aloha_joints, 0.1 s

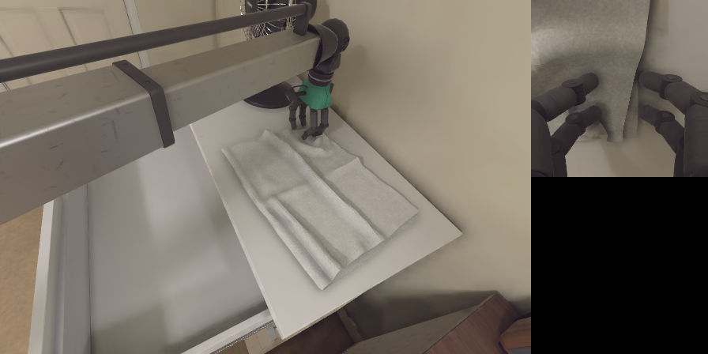R joints 68 301 302 0 -90 -72, 454 -1005 181, 0 0 -100, 100 7 0, 37, tips 18 -26 146, 18 26 147, -18 26 147, -18 -26 147. Torso joints 788. Camera 13 -608 602, 55 -37 -75, -43 -89 12
[1.189, 0.301, 0.302, 0.000, -1.567, -1.255, 0.29, 0.018, -0.026, 0.146, 0.018, 0.026, 0.147, -0.018, 0.026, 0.147, -0.018, -0.026, 0.147, 0.788]

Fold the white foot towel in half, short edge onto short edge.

[1.188, 0.301, 0.302, 0.000, -1.567, -1.255, 0.27, 0.018, -0.025, 0.146, 0.018, 0.024, 0.147, -0.018, 0.024, 0.147, -0.018, -0.024, 0.147, 0.789]
